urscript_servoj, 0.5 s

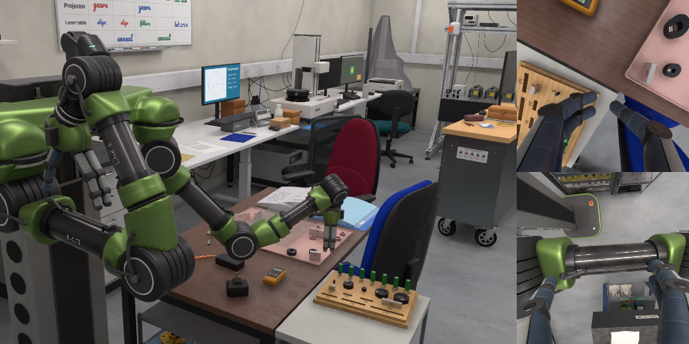R joints 2 78 132 1 111 -1, 252 -229 1261, 0 0 -100, 100 0 0, 126, tips 0 -75 146, 12 74 147, -12 74 147. L joints 43 34 89 -35 -105 -127, 466 646 850, 2 -6 -100, -36 93 -6, 18, tips 0 18 145, 12 -17 147, -12 -17 147. Torso joints 469. Base. Camera 978 -836 1586, -45 84 -29, 88 48 3
servoj([0.0364, 1.3572, 2.2996, 0.0255, 1.9293, -0.0184]) # right
rq_move(0) # right
set_thumb([0.000, -0.075, 0.146]) # right
set_index([0.012, 0.074, 0.147]) # right
set_middle([-0.012, 0.074, 0.147]) # right
servoj([0.7424, 0.5954, 1.5592, -0.6111, -1.8329, -2.2104]) # left
rq_move(219) # left
set_thumb([0.000, 0.018, 0.145]) # left
set_index([0.012, -0.017, 0.147]) # left
set_middle([-0.012, -0.017, 0.147]) # left
set_torso([0.469])
set_base([0.000, 0.000, 0.0000])

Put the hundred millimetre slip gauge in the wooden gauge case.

servoj([0.0366, 1.3566, 2.2991, 0.0258, 1.9304, -0.0184]) # right
servoj([0.9923, 0.5592, 1.6185, -0.6026, -1.8448, -2.3328]) # left
set_base([0.000, 0.000, 0.0002])
